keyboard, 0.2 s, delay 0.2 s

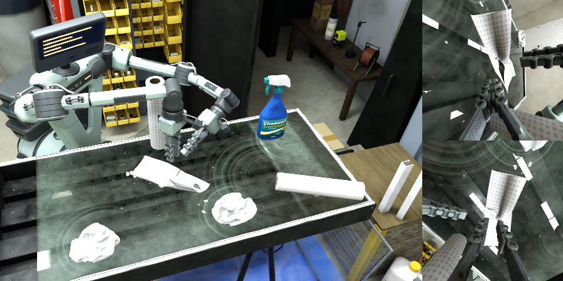R -90 899 932, -2 100 -3, -51 -4 -86, 19. L -51 964 1016, -62 53 -59, -38 -85 -36, 0. Camera 1903, 3 67 74, 100 -4 0

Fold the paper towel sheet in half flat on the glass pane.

R> d13 f3 s10 i1 x19 L> a3 r11 s16
